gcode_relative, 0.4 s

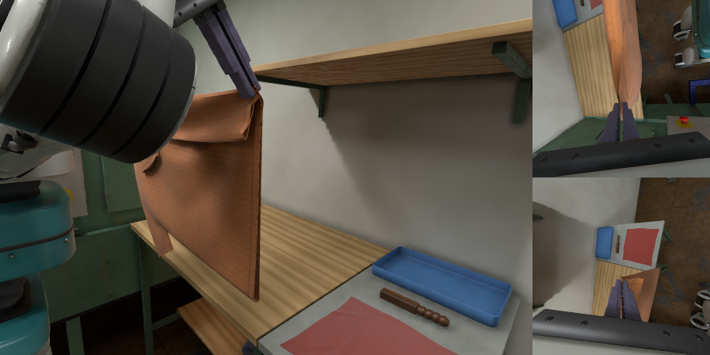R 344 -371 1301, 60 -1 -80, -80 2 -60, 4. L 360 252 1304, 37 -1 -93, -93 1 -37, 7. Base. Camera 60 -727 1257, 66 72 -21, 74 -67 3

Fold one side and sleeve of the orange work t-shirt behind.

T1 G91 G1 X6.4 Y7.0 Z-27.7 A0.2 B4.7 C0.5 S3.4
T2 G91 G1 X2.1 Y8.0 Z-28.1 A-0.1 B2.6 C0.0 S7.6
